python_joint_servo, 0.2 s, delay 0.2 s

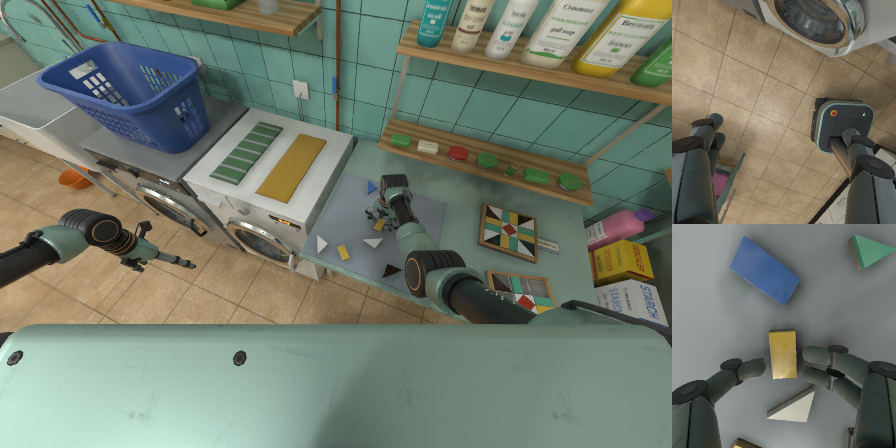R joints 31 -6 48 -6 -80 124, 567 -175 27, 0 0 -100, -50 -87 0, 35, tips 0 -27 129, 12 26 130, -12 26 130. L joints -30 80 103 73 -63 104, 346 512 156, 0 0 -100, 0 -100 0, 126, tips 0 75 145, 12 -74 147, -12 -74 147. Torso joints 856. Base. Camera 120 2 801, 50 0 -87, 0 -100 0
right.servo_j([0.544, -0.111, 0.843, -0.097, -1.388, 2.170])
right.gripper.move(0.035)
right.move_thumb(0.000, -0.027, 0.129)
right.move_index(0.012, 0.026, 0.130)
right.move_middle(-0.012, 0.026, 0.130)
left.servo_j([-0.520, 1.393, 1.801, 1.274, -1.105, 1.824])
left.gripper.move(0.126)
left.move_thumb(0.000, 0.075, 0.145)
left.move_index(0.012, -0.074, 0.147)
left.move_middle(-0.012, -0.074, 0.147)
torso.move(0.856)
base.move(0.000, 0.000, 0.000)

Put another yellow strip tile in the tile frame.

right.servo_j([0.549, -0.110, 0.820, -0.097, -1.370, 2.163])
right.move_thumb(0.000, -0.026, 0.129)
